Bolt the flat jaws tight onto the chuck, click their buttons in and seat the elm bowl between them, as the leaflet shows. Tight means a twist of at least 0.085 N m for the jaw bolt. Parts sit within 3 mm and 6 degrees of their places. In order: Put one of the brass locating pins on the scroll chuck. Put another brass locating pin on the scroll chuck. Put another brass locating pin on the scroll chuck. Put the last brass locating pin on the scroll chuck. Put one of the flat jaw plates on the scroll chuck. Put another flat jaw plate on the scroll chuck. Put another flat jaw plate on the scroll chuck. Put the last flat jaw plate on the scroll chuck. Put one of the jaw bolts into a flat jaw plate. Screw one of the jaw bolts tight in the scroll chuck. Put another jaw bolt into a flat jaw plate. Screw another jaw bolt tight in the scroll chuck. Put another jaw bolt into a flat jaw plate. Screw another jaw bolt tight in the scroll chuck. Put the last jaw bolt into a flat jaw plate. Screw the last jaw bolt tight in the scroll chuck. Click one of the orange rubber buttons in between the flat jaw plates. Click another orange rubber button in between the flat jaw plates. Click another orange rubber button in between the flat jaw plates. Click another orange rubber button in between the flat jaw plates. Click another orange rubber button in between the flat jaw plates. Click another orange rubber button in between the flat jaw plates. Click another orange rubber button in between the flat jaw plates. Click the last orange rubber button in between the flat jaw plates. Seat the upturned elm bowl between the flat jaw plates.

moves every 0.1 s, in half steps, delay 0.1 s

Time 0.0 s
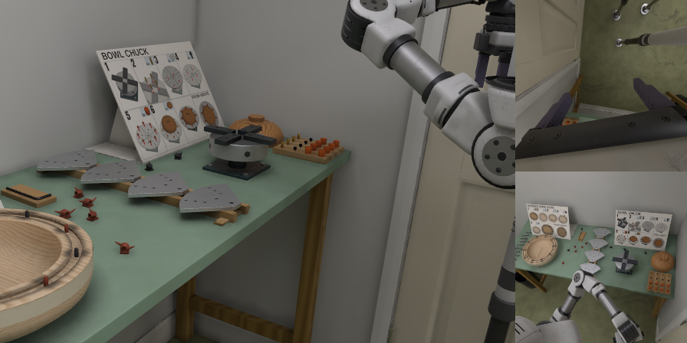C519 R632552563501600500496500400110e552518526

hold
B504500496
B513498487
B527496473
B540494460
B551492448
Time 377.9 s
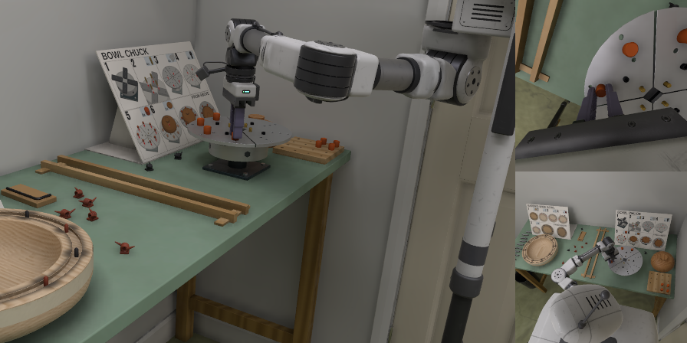C519 R494591571501600498470502595018e529537490

R500504500
R500498500e502488499
R500496500e502488499
Re500496500
hold
hold
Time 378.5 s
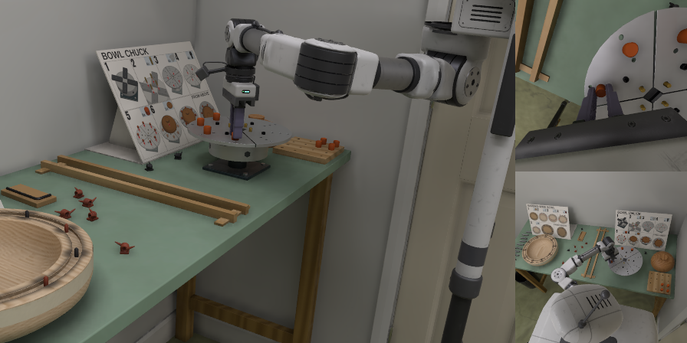C519 R494591571501600498470503595018e529536490

R500496500500500500515
R500496500500500500512
hold
hold
hold
hold
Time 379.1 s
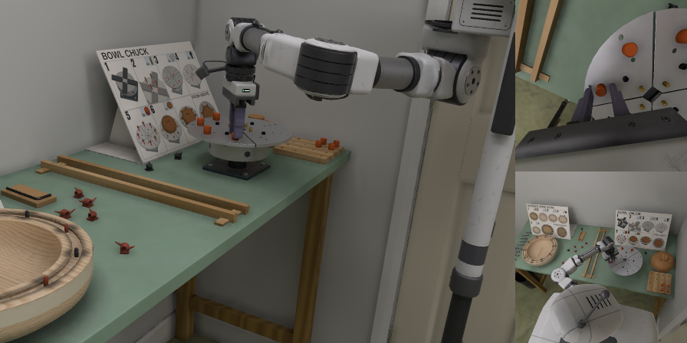C519 R494591571501600498470502595030e529536490

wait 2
R506484506
R514470517
R534472543
R554486566499500498500e474484541
R566496585e465488557
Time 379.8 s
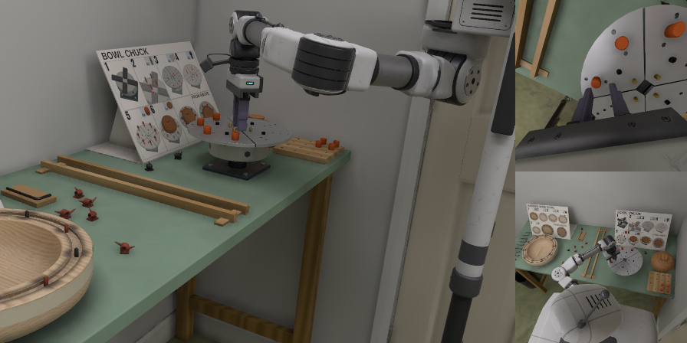C519 R499586577501600498470502595030e526533494

R570500587e464488565
R571500589e464490569
R571500589502500499500e465494575
R571500589e468494583
R571500589501500497500e470494589
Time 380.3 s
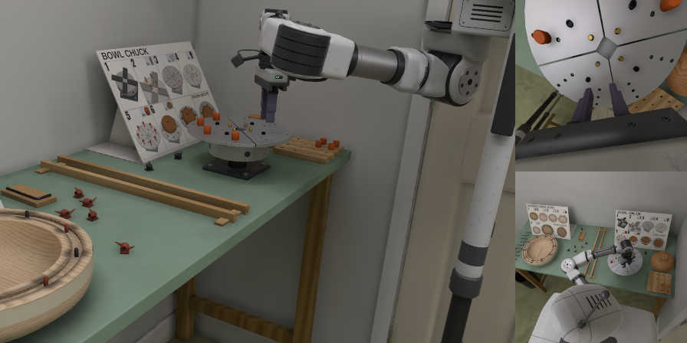C519 R516586600501600497470503595030e517530513

R571500589e474492596
R571500589e479494600
R570500587e484494602
R570500587e490494605
R570504587e497496608
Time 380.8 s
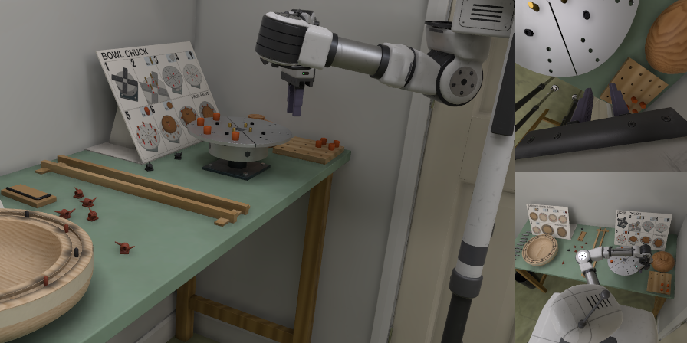C519 R533586622501600497470503595030e512528539

R570510587501500497500e502502606
R565526583e506510601
R559544577e511520596
R548568560500500500500e510532578
R533580541e508538553
